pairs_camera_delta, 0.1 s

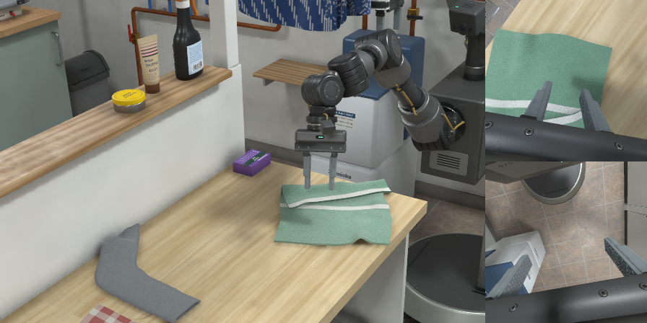R 453 -407 2293, 4 90 44, -57 39 -73, 110. L 172 50 1653, -2 99 11, -98 -4 19, 43. Camera 879, -4 -90 -44

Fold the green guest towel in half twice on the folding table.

R: position x=+0 y=+0 z=+0 | L: position x=-46 y=+2 z=+10 rotation rx=+1.5 ry=-1.0 rz=-0.4 grip=-18
